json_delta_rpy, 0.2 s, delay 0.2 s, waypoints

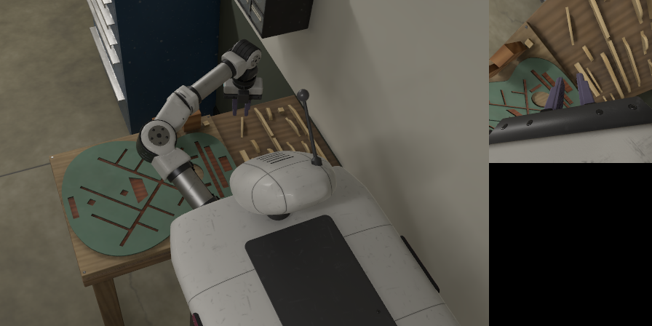R 719 -182 145, 0 1 -100, -37 -93 -1, 24. Base. Camera -342 364 1404, 54 -30 -78, -40 -91 7

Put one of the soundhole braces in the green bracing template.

{"arm": {"position": {"x": -0.2, "y": -38.1, "z": -10.0}, "rotation": {"roll": -0.3, "pitch": -0.1, "yaw": 15.6}}, "base": {"forward": 0.1, "left": -0.2, "turn_left": 0.0}}
